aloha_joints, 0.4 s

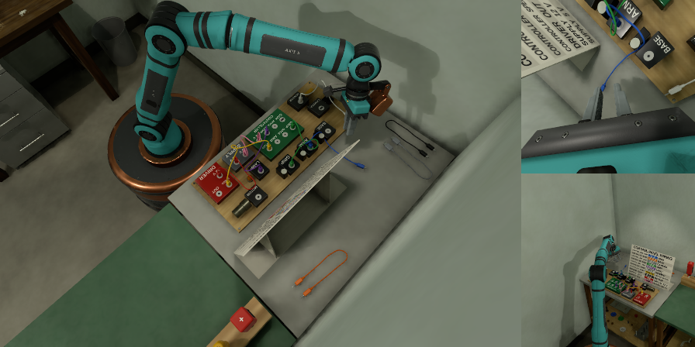R joints -44 22 77 -20 80 -18, 699 519 126, 25 -23 -94, -87 36 -32, 21. Camera 1059 23 1019, -39 18 -90, 55 84 -7
[-0.776, 0.382, 1.347, -0.353, 1.404, -0.323, 0.19]

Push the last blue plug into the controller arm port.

[-0.744, 0.378, 1.369, -0.291, 1.220, -0.103, 0.20]
